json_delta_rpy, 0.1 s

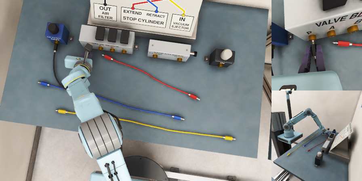R 661 295 43, 74 0 -67, -1 -100 -1, 14. Camera 389 55 1105, 14 2 -99, 14 -99 0

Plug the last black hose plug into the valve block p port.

{"arm": {"position": {"x": -0.9, "y": 0.1, "z": -1.4}, "rotation": {"roll": 0.0, "pitch": 0.1, "yaw": -0.2}, "grip": 0.00}}
